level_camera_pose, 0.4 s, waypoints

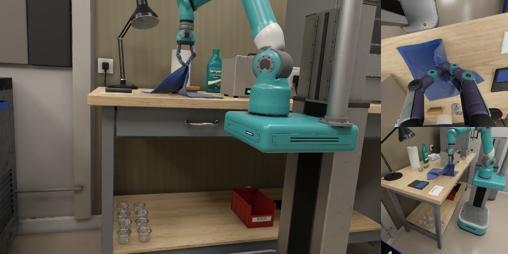R -27 -59 1196, 0 100 0, -99 0 -11, 0, tips 0 -10 122, 10 2 123, -10 2 124. Camera 976, 1 16 99, 100 -5 0
R493485549500600500401500489000t500500500i500500500m500500500

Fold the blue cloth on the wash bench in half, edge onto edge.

R506495552500600500404500528000t500519490i500486493m500484491
